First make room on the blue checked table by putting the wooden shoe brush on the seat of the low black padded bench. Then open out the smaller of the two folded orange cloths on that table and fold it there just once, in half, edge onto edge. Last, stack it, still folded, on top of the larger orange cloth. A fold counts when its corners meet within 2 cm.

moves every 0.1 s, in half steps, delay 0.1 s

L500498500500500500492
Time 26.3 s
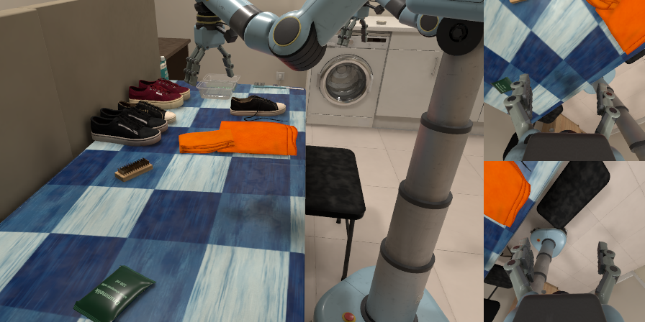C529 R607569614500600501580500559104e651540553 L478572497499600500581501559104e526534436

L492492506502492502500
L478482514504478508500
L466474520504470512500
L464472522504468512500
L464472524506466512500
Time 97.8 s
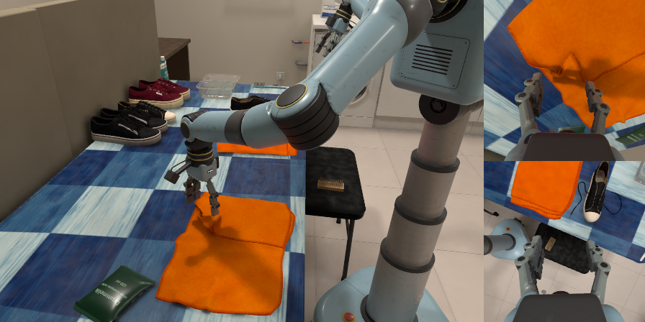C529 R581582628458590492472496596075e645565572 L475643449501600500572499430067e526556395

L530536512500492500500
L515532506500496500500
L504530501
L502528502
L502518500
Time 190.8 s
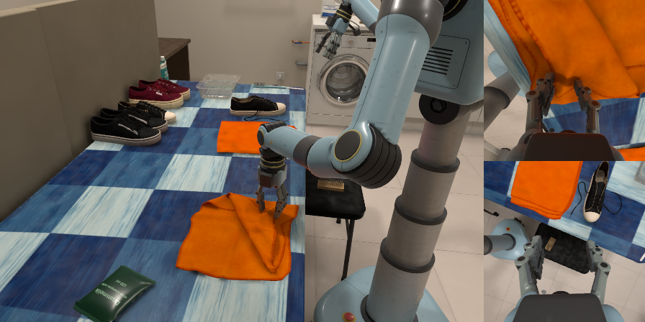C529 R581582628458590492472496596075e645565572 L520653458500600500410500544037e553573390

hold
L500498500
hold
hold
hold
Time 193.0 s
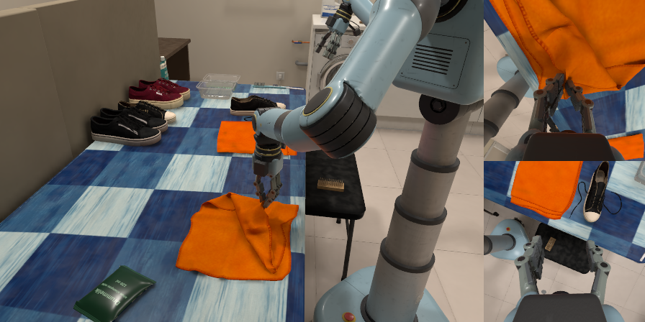C529 R581582628458590492472496596075e645565572 L516641453500600500414500551003e537554383

hold
hold
hold
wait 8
L484480490493506497500
L467460479485512494500
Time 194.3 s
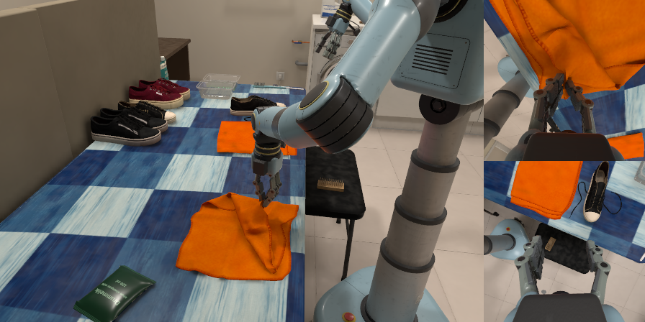C529 R581582628458590492472496596075e645565572 L516640453501600500414501551003e535551383

R500500500 L453446470480514491500
L448446465480514487500
L446460459483514480500
L445476455488514473500
L447486455497512468500
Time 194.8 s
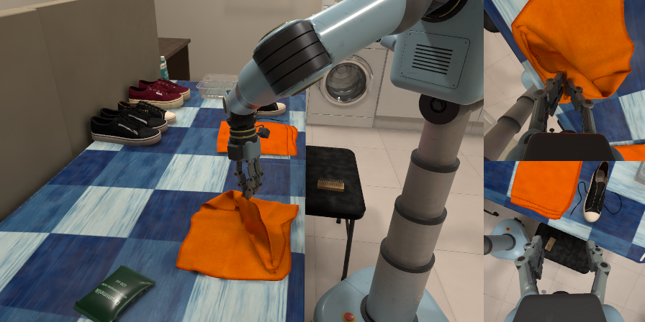C529 R581582628458590492472496596075e645565572 L503629444512598484423520560003e518531389

L452488460507508467500
L453486468516506467500
L456486478522506473500
L467498479529508480500
L474512475534508487500
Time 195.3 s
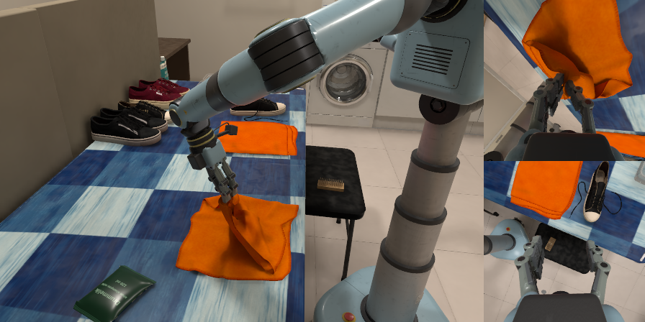C529 R581582628458590492472496596075e646565572 L490625436539592494435532569003e516531391

L472520472538506495500
L465522467537504505500
L454522460532504512500
L445520455527504516500
L441522452520504513500
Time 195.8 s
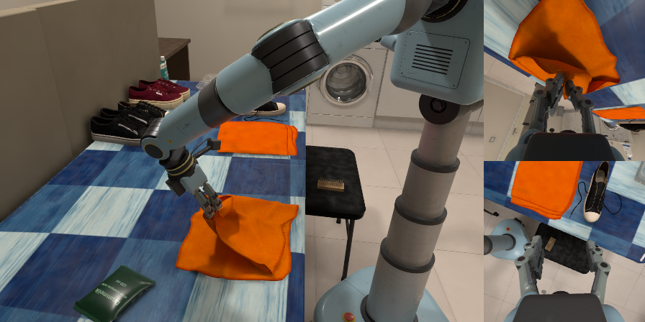C529 R581582628458590492472496596075e645565572 L480631426539590520439509579003e517531390

L443528454511504508500
L472544472508506497500
L501554494506508489500
L513538506505506491500
L507514505
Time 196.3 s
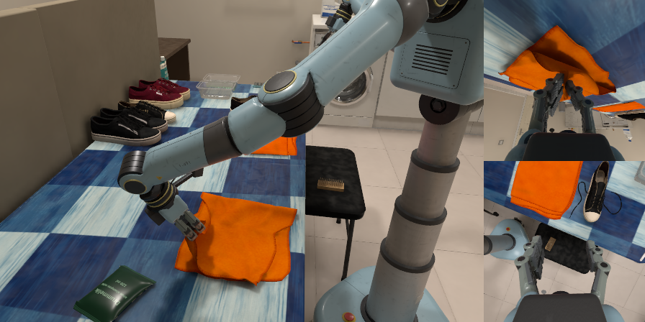C529 R581582628458590492472496596075e645565572 L472639418539587529442499581003e520552398

L502500500
hold
L500498500500500498500
hold
hold
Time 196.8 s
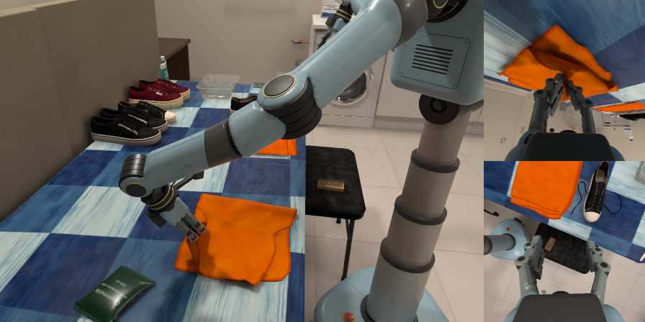C529 R581582628458590492473496596075e646565572 L473641419541586529443500582003e520554401

L502500500
hold
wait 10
L496512499500500502500
L491524495499500504500
L493532495499500504500
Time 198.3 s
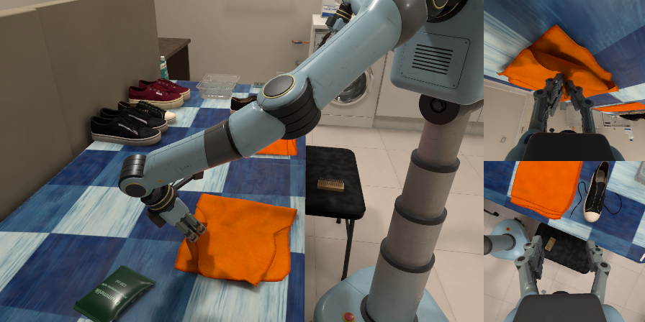C529 R581582628458590492472496596075e645565572 L473642419541586529442500582003e520555402

L495530497497500505500
L498518500
hold
L500500498
hold
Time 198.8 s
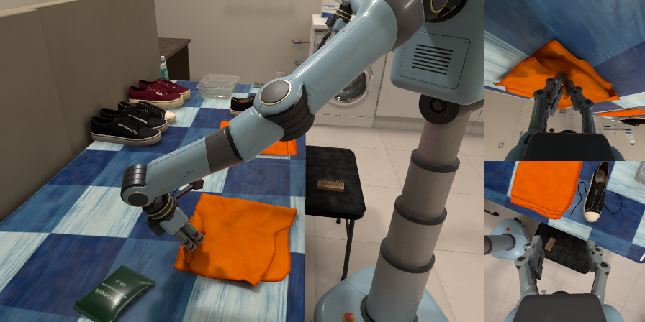C529 R581582628458590492473496596075e645565572 L472647418539588528442500582003e519559408

hold
hold
hold
L502500500500500500533
hold
hold
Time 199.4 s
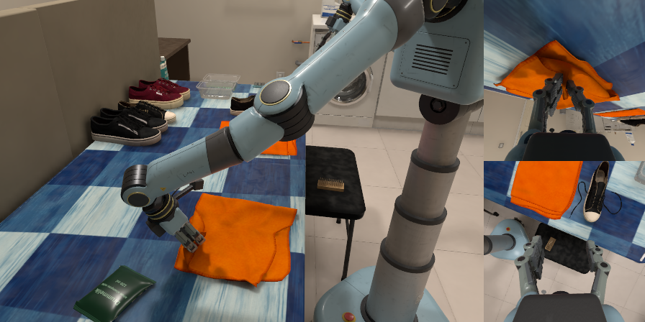C529 R581582628458590492472496596075e645565572 L472648418539588528442500582011e519559408

L500498500
hold
hold
hold
hold
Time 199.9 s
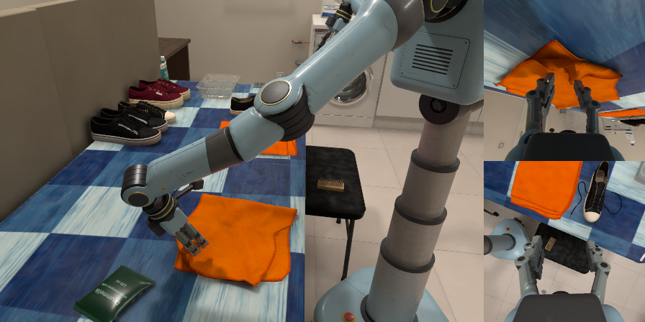C529 R581582628458590492472496596075e645565572 L472648418539588528442500582037e519559408

L498488498
L493462495
L494444487498504500500
L503444479496512501500
L512462474494522501500
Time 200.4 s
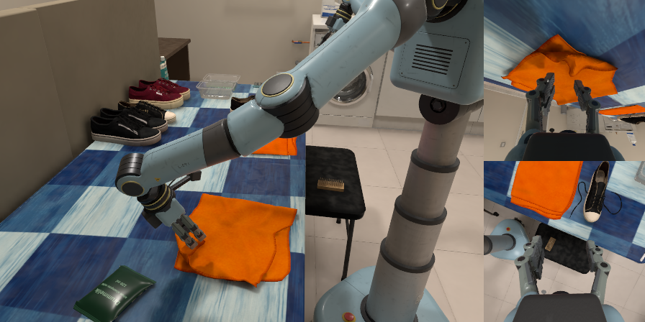C529 R581582628458590492472496596075e645565572 L471640416539588525444501583037e519554402

L516482473490530501500
L518496473488534504500
L522502473488536504500
L524504470488536502500
L524502472488536502500
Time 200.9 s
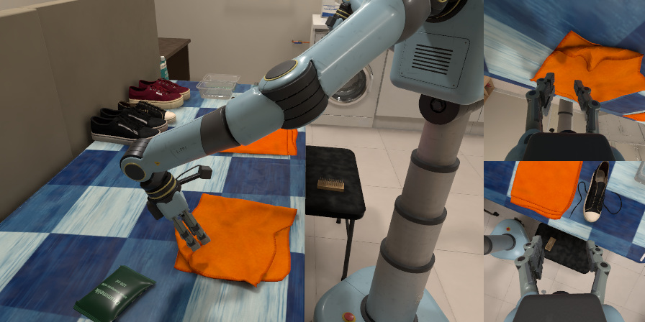C529 R581582628458590492472496596075e645565572 L475637409541591505470508595037e520547394

L523502475488536500500
L525502474490536497500
L523500476492536497500
L523500478492538499500
L525500480492538497500
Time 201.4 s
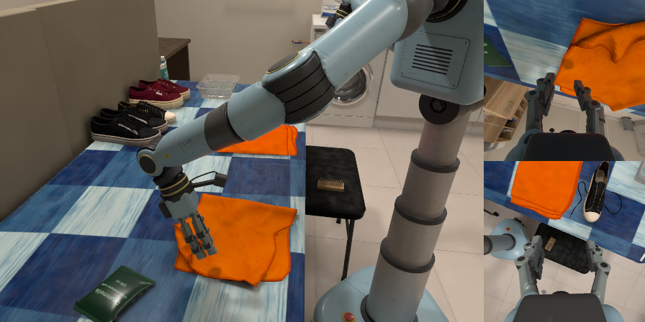C529 R581582628458590492472496596075e645565572 L481637403540590483503518598037e521543390

L525500480492536497500
L525500480491536495500
L528500482493536495500
L528500484495536493500
L528498486495536493500
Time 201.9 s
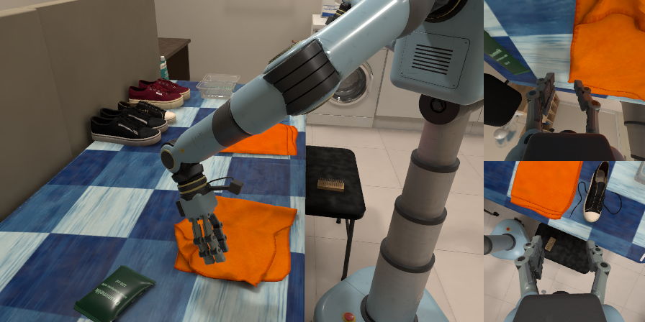C529 R581582628458590492472496596075e645565572 L488638398533587464536524590037e522538387

L529498488495536493500
L531498489495536493500
L531498491497536490500
L535498491498536488500
L535498493498536488500
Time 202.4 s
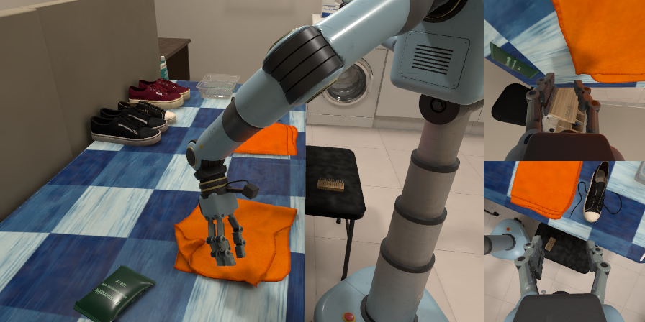C529 R581582628458590492472496596075e645565572 L495638395526584451563524574037e521533385

L535498493498536488500
L538498495498534488500
L538498495498534488500
L530498496500528488500
L516498498501514494500
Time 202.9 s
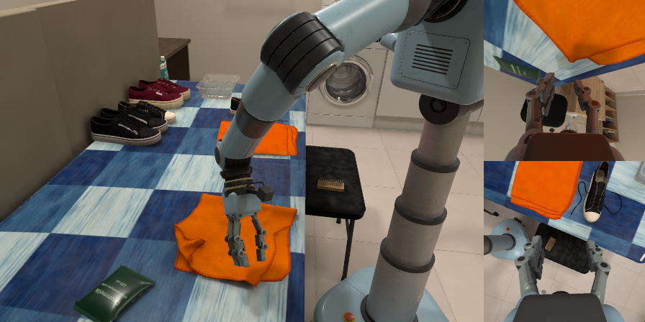C529 R581582628458590492472496596075e645565572 L505638394516580442587516546037e520528385

L504498499500504498500
L500498500
hold
L500508500504500501500
L500526502515498506500
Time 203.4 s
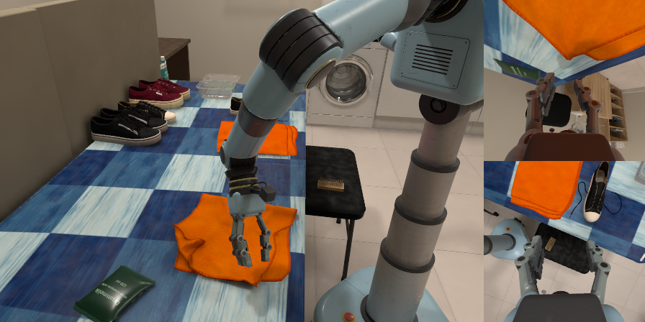C529 R581582628458590492472496596075e645565572 L507637394515580442589514543037e520527385

L502540500523498509500
L502546500526498510500
L501544504527498508500
L501538504529498508500
L499532504529500508500
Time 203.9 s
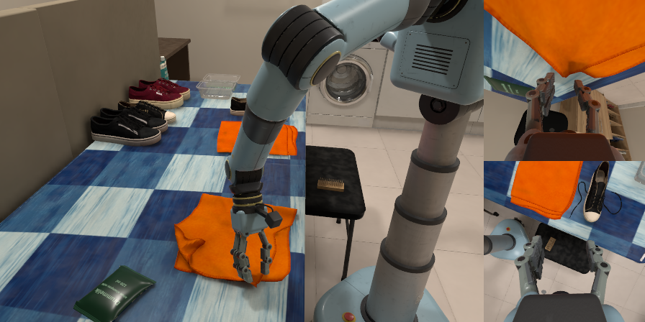C529 R581582628458590492472496596075e645565572 L507648394510591461588511547037e521526384

L499532506527500506500
L499526504523500503500
L500512500512498502500
L500502500
hold
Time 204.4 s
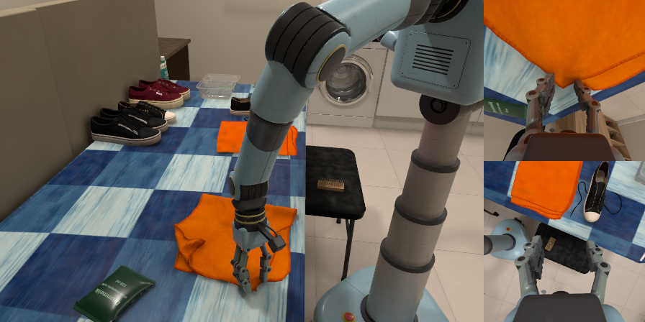C529 R581582627458590492472496596075e645565572 L507654395506597478587505549037e521525383

hold
hold
L500500500500500500490
L500500500500500500490
L500500500500500500490
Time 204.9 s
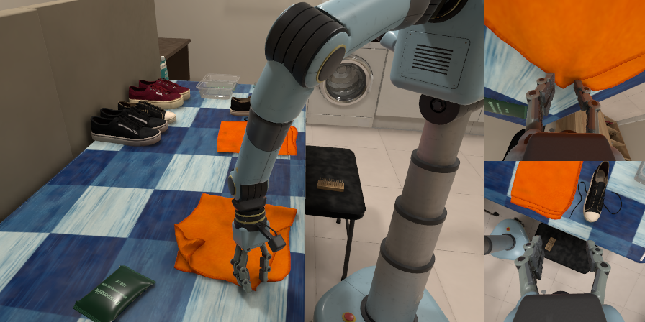C529 R581582628458590492472496596075e645565572 L506654395506597478587505549032e522525383

L500500500500500500490
L500500500500500500490
L502500498500500500490
L502498498500500500492
L500498500500500500495
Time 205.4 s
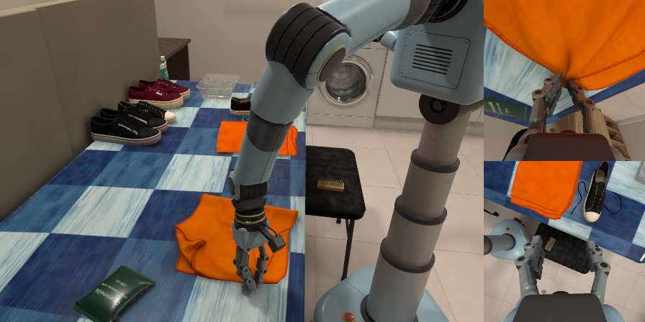C529 R581582628458590492472496596075e645565572 L507654395506597478587505549007e522525382

hold
hold
L502500500
hold
L500500500500502500490
hold
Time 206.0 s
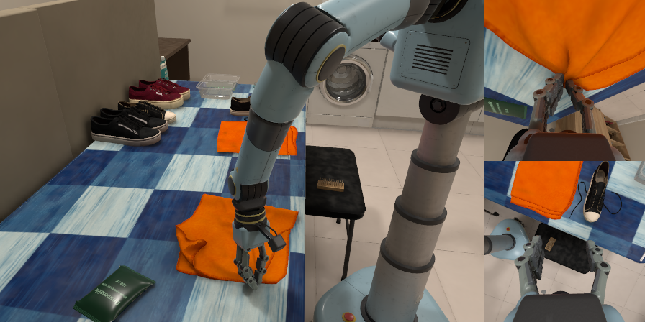C529 R581582628458590492472496596075e645565572 L507654395506597478587505549005e522525383

L500500500500500500500
hold
hold
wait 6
L510482511488496498500
L516466524477494495500
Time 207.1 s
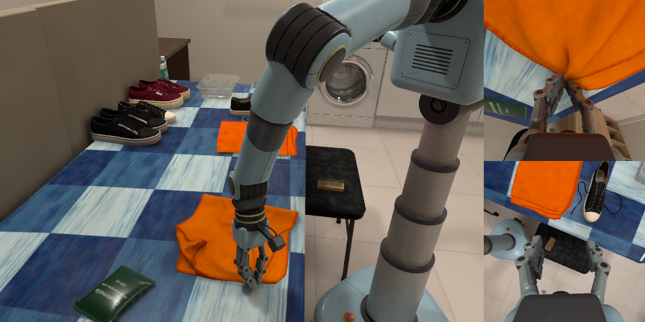C529 R581582628458590492472496596075e645565572 L506654395506597478587505549004e522525382

L518458538475492496500
L518460544480490499500
L521464547486490502500
L522468551493490505500
L522468551495490507500
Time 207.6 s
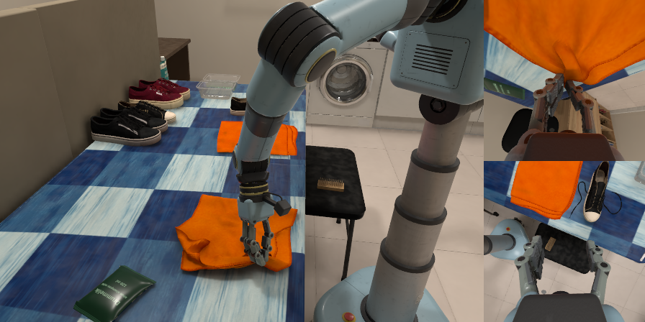C529 R581582628458590492472496596075e645565572 L511645404510592462583513553004e519525385

L519472546497492508500
L512482527
L503492510500498502500
L500498502500498500500
L500500500
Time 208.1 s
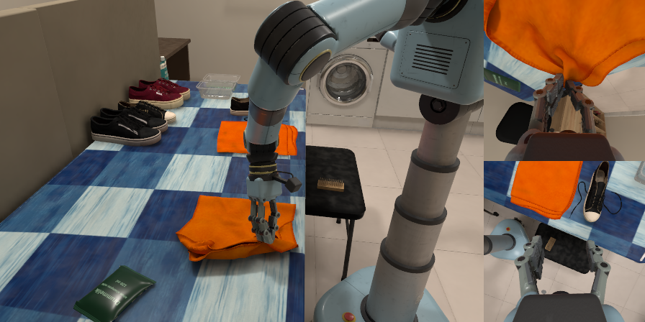C529 R581582628458590492472496596075e645565572 L514639413507591460580518557004e518525387

hold
hold
hold
hold
L496512484502504502500
L489522469505506503500
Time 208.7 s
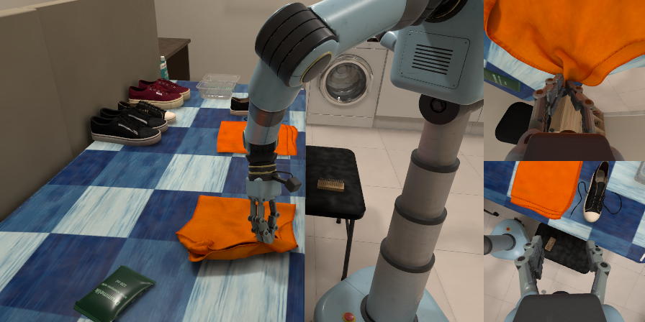C529 R581582628458590492472496596075e645565572 L514639413508591460579518558004e518526386

L486528462507510505500
L484528460507510505500
L484526462508510503500
L487524466508510499500
L490524473509508495500
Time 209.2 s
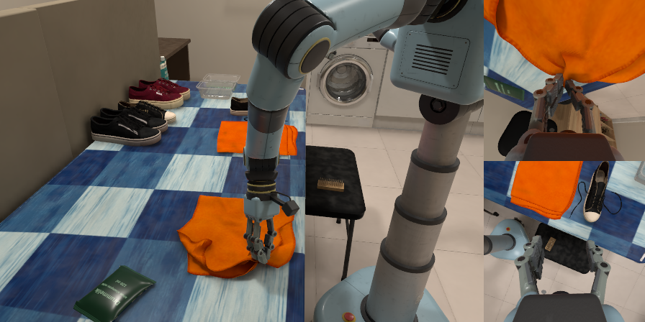C529 R581582628458590492472496596075e645565572 L511646404502594465583518552004e516522388

L493524477511504494500
L493524479511502492500
L493524481511502490500
L497516490
hold
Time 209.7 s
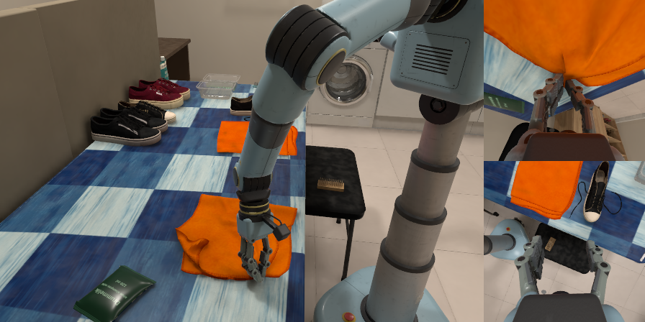C529 R581582628458590492472496596075e645565572 L509652398506596473586508550004e523527382

hold
hold
hold
L500498498500500500534
hold
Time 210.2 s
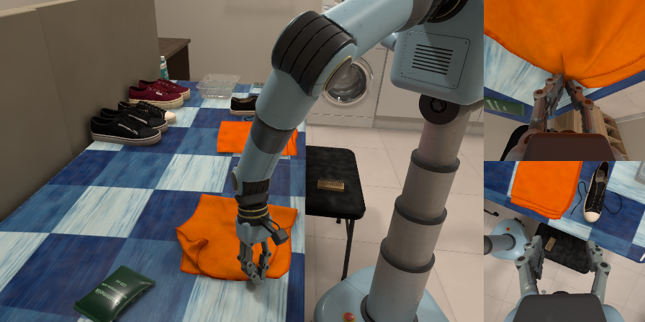C529 R581582628458590492472496596075e645565572 L508654397507596475587506550004e524528381

L502500500
hold
hold
hold
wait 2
L499488496494512499500
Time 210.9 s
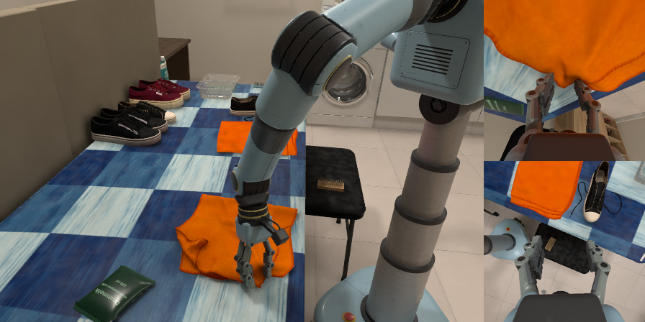C529 R581582628458590492472496596075e645565572 L509654397507596475587506549038e524528381

L497482492488524498500
L497494490494530499500
L499508490506530499500
L501510494
L502504498502506500500
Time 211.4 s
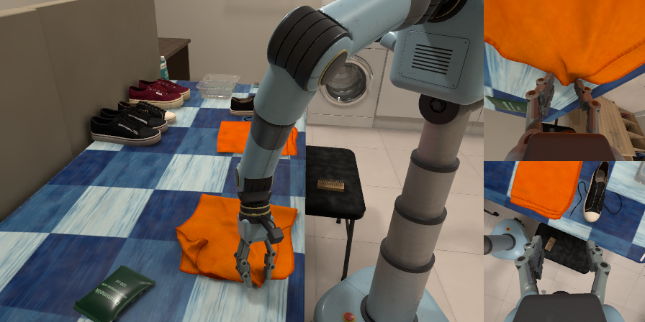C529 R581582628458590492472496596075e645565572 L508653395503596471595507532038e522526382

hold
hold
L499488496492500501500
L501482492488500500500
L501494492496502499500
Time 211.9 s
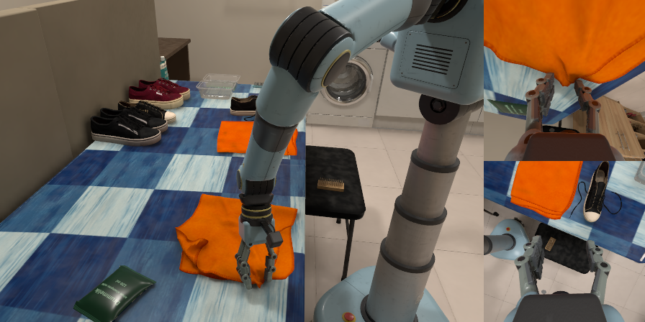C529 R581582628458590492472496596075e645565572 L508653395502596471595506529038e522526382

L501512490506502501500
L503514492508502501500
hold
hold
hold
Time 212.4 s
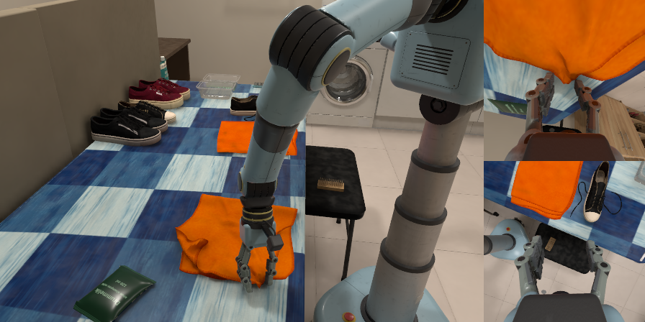C529 R581582627458590492472496596075e645565572 L509653393502596471596507527038e523526381

L500500500
L500500500500500500462
hold
hold
hold
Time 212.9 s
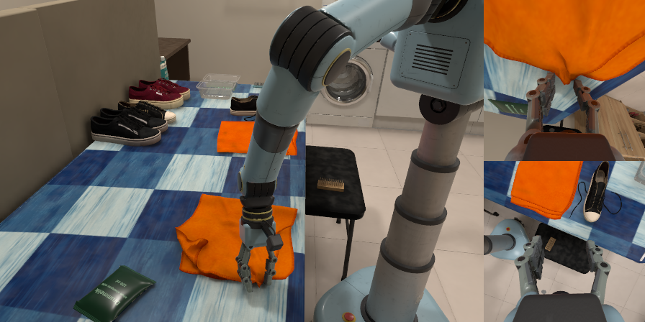C529 R581582628458590492472496596075e645565572 L508653393502596471596507527030e523526381

hold
hold
hold
hold
hold
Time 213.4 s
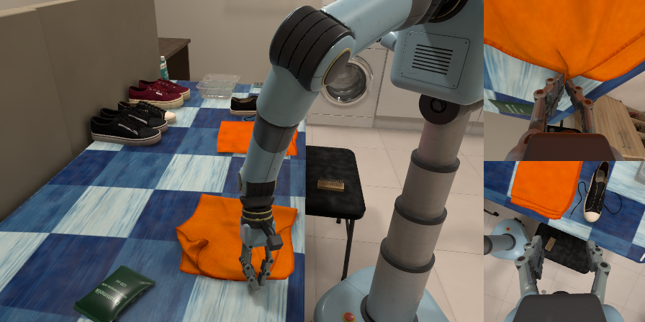C529 R581582628458590492472496596075e645565572 L508653393502596471596507527003e523526381

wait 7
L503484510491492495500
L509468521482484490500
L515458534478482491500
L520458540481482497500
L523462545487482506500
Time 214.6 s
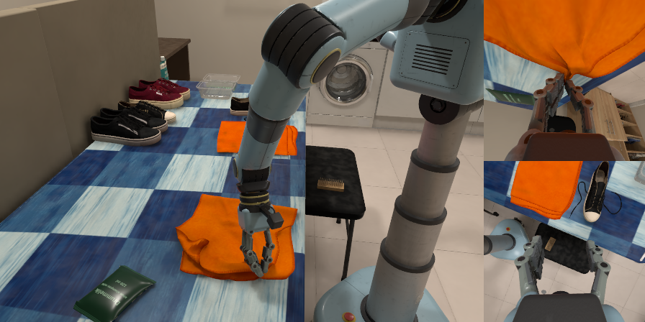C529 R581582628458590492473496596075e645565572 L510647398509591461593506536003e520526384

L521466549490484516500
L519468550493486519500
L515470544497486519500
L508482527500492512500
L503494510
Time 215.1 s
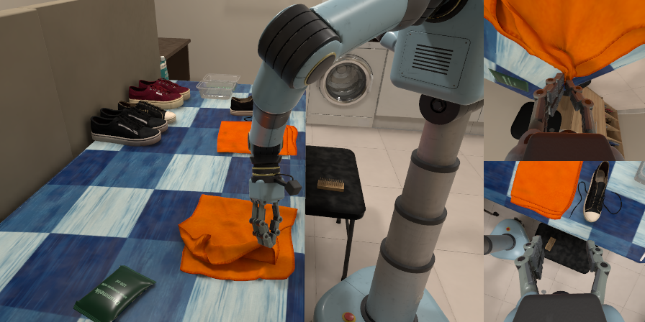C529 R581582628458590492472496596075e645565572 L515639410503590456586520547003e519526385

hold
hold
hold
L500498500
hold
R500494500 L502494500e504500497
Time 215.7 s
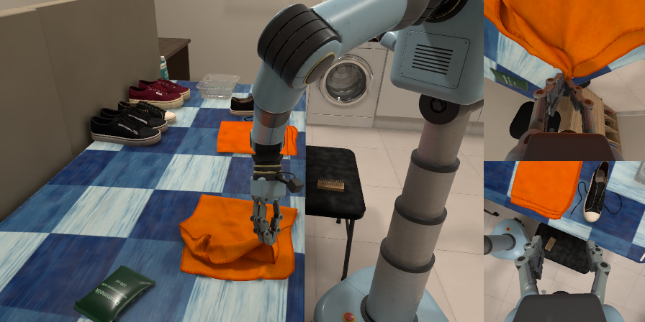C529 R581582628458590492472496596075e645565572 L515638411502590456585521548003e519526386

R500482500e500482500 L502482500e507492493
R502464500e500464500 L500466500e507474495
R502450500e500454502 L500452498e486442512
R500444500e498450502 L500444498e454408545
R500448500e498450502 L502444500e458414542
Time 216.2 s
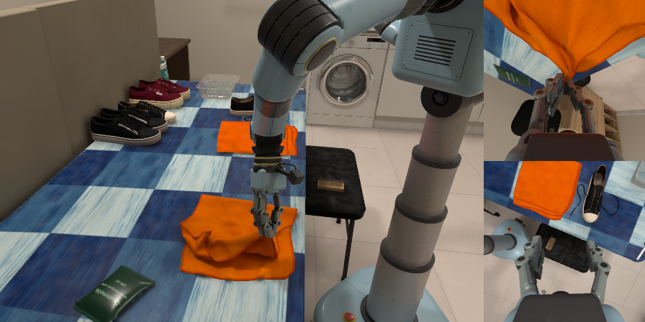C529 R581575628458590492473496596075e645558572 L515632411502590456585521548003e518519386

R500454500e500452500 L500450502e490446512
R502464498e502458498 L502462500500498500500e546500453
R502478498e502470498 L501478496e560528443
Le534522471
R500500500 L500500500
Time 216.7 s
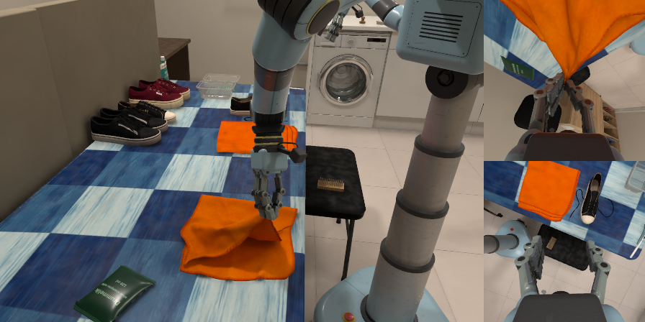C529 R581565628458590492472496596075e645547572 L515621411503590456585521548003e520509384

hold
hold
hold
hold
L507486521501496506500
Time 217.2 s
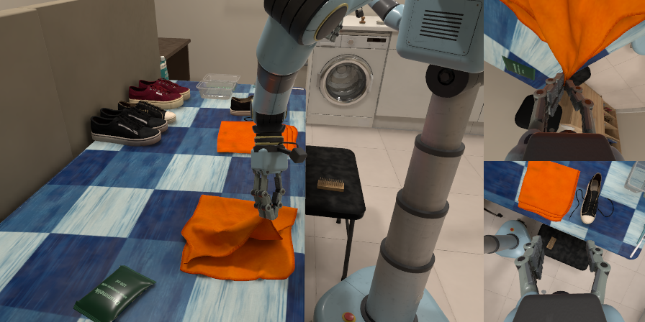C529 R581565628458590492473496596075e646547572 L515621411502590456585522548003e521510384

L513470547502492514500
L517454562503488520500
L520448566505484523500
L520442566508484527500
L518442566510482527500
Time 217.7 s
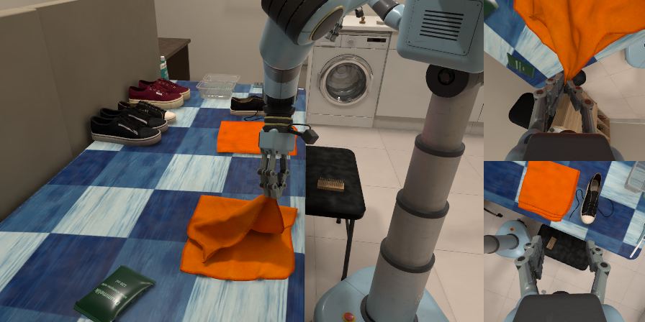C529 R581565628458590492472496596075e645547572 L518613422494590458577531555003e520510385

L518448570514478516500
L519456574519474505500
L521460578522472497500
L524460581523470493500
L524468583523472493500
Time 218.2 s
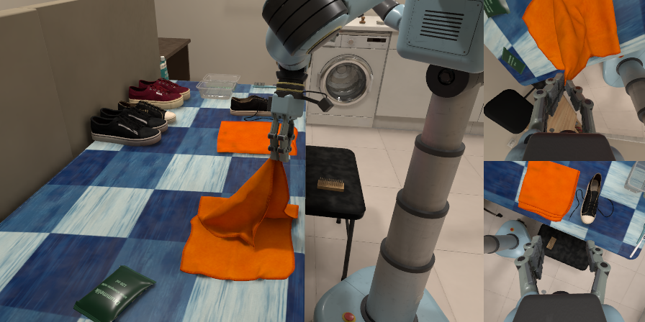C529 R581565628458590492473496596075e646547572 L523600441491595469560530574003e520515386

L526480581525474494500
L526506581526476496500
L524530581526478500500
L523538575524480501500
L519532564523482503500
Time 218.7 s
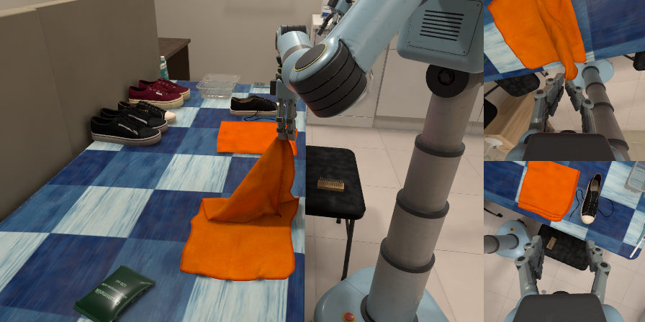C529 R581565628458590492472496596075e646547572 L529597460501599487543511589003e535543390

L512518539
L506506513506496501500
hold
L500500500
hold
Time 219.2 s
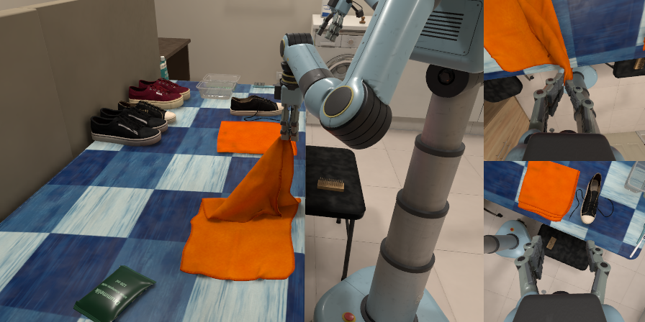C529 R581565628458590492473496596075e646547572 L532602471500600500534500594003e547556394

hold
hold
hold
hold
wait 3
L505506523504492499500
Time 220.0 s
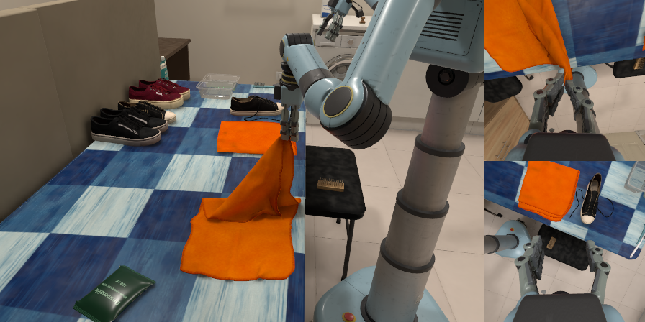C529 R581565628458590492472496596075e645547572 L532602471500600500534500594003e547556394

L509512551506484499500
L512516571508478499500
R502500502 L516516581510474499500
L516522583512472498500
L516528581510472499500
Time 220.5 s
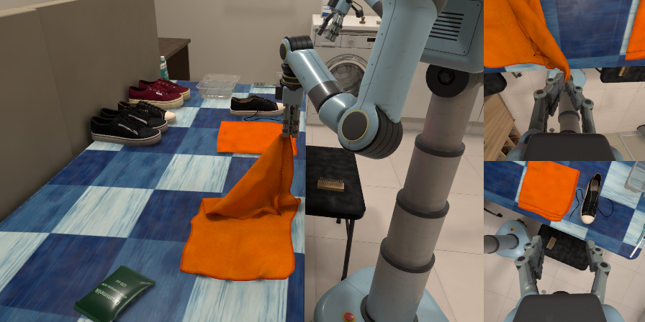C529 R581565628458590492473496596075e646547572 L533605482501600504522496597003e562571411

L513536577504470497500
L513540573497468496500
L514546571495468495500
L514548567495468495500
L511550565495468495500
